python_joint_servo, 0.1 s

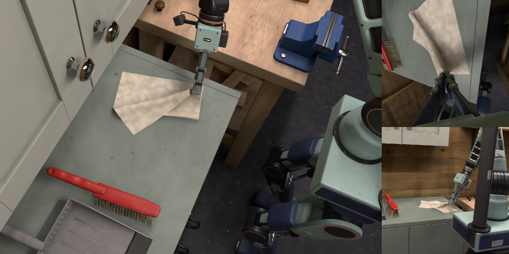R joints 24 37 10 104 25 58 -45, 466 3 61, -13 50 -86, 20 -83 -51, 2. Torso joints 405. Camera 348 583 981, 8 -44 -89, -92 -38 10
arm.servo_j([0.418, 0.642, 0.174, 1.815, 0.429, 1.013, -0.790])
arm.gripper.move(0.002)
torso.move(0.405)

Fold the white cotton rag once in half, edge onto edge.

arm.servo_j([0.463, 0.728, 0.172, 1.750, 0.419, 1.057, -0.858])
arm.gripper.move(0.004)
